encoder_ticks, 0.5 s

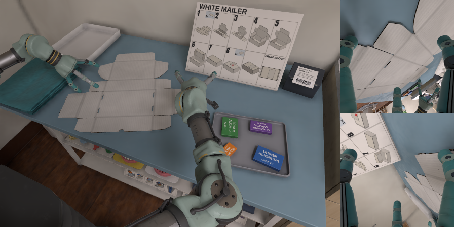R joints 66 39 -68 78 -152 41 85, 770 -229 955, 85 24 -46, -46 77 -44, 142, tips 0 -82 147, 71 42 146, -71 41 147. L joints 71 40 -66 70 -112 77 7, 672 224 920, 33 -46 -82, 94 17 29, 142, tips 0 82 147, 70 -40 147, -71 -41 147. Torso joints 356. Base. Camera 168 -425 1511, 58 30 -76, 40 -91 -6
2798,2488,1276,2937,321,2517,3018,142,0,-82,147,71,42,146,-71,41,147,2860,2500,1301,2843,768,2929,2127,142,0,82,147,70,-40,147,-71,-41,147,356,0,0,2048

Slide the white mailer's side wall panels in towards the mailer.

2869,2277,1265,2681,326,2453,3006,142,0,-81,147,71,41,146,-71,41,147,2860,2502,1302,2844,770,2929,2126,142,0,82,147,74,-43,145,-71,-41,147,355,0,0,2048
